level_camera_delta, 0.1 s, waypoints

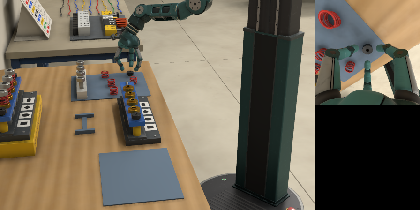R -133 739 2132, 0 100 0, 92 0 39, 51, tips 0 -34 153, 29 17 152, -29 17 153. Base. Camera 1627, -1 40 92, 100 1 0

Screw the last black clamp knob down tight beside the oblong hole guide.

R500501500500499500499t500500500i499500500m501500500 B500500500
